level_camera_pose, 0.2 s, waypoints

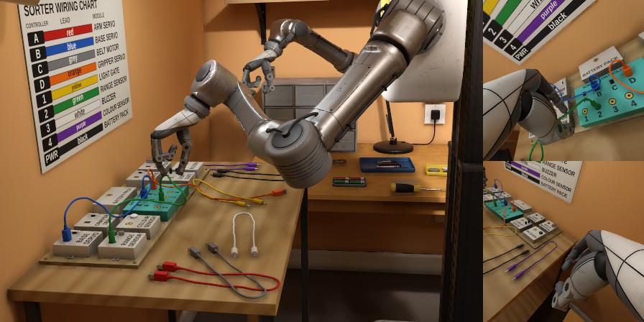R 44 344 1916, 6 94 -34, -98 0 -17, 10, tips 17 32 122, 18 70 123, 6 47 80, -11 44 71. L -181 413 1343, -1 99 -11, 99 2 10, 10, tips 15 -32 134, 17 -69 135, 7 -47 80, -11 -43 71. Base. Camera 545, -1 28 96, 100 4 0
R511586729506594466402500483010t500500500i500500500m500500500r500500500 L455603586499599489599502510010t500500500i500500500m500500500r500500500 B500500500

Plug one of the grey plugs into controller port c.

Rt500501499i500499499m500501500 L460603572497600506598501518010m500500499
